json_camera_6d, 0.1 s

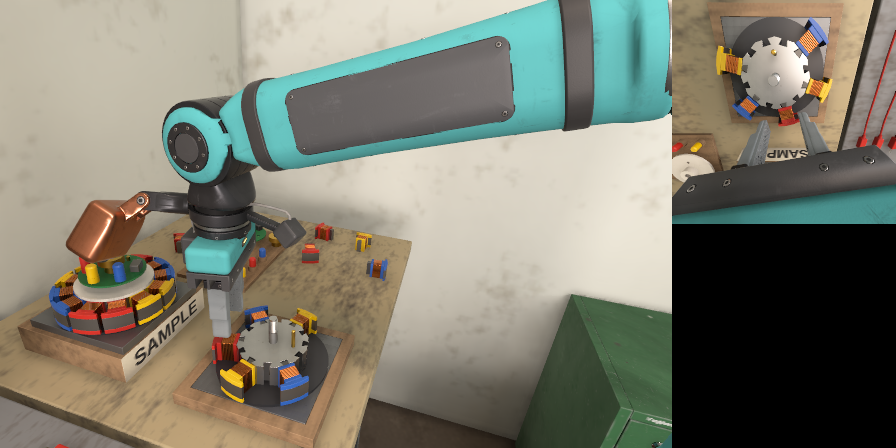R -137 115 499, -6 91 41, -7 41 -91, 41. Base. Camera 408, 6 -91 -42
{"arm": {"position": [-0.137, 0.115, 0.499], "rotation": [0.996, 0.083, -0.035, -0.066, 0.409, -0.910], "gripper": 0.041}, "base": [0.000, 0.000, 0.000]}

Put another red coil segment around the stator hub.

{"arm": {"position": [-0.142, 0.083, 0.521], "rotation": [0.967, 0.156, -0.201, -0.247, 0.387, -0.889], "gripper": 0.041}, "base": [0.000, 0.000, 0.000]}
